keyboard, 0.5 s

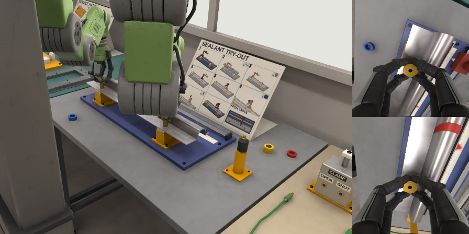R -7 568 1017, 0 100 0, 54 0 84, 0, tips 20 -7 145, 18 7 145, -18 8 146, -18 -7 145. L -283 569 1307, 0 100 0, 48 0 88, 1, tips 20 7 144, 18 -10 145, -18 -9 145, -18 10 145. Base. Camera 693, 2 49 87, 100 -5 0

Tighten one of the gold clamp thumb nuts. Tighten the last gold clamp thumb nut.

R> f1 s1 e4 thumb 0 -2 2 index 0 3 2 middle 0 3 2 ring 0 -3 2 L> a1 f1 s1 e5 x1
